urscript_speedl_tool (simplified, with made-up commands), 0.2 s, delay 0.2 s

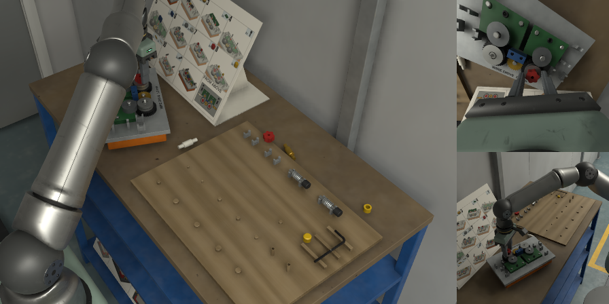R -233 943 1237, 0 100 0, -71 1 71, 35. Base. Camera 1040, 0 71 71, 100 0 0

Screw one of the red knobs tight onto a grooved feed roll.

speedl(in_tool([0.000, 0.000, 0.000, -0.02, 0.01, -0.16]), a=5)
rq_move(222)
set_base([0.000, 0.000, 0.00])
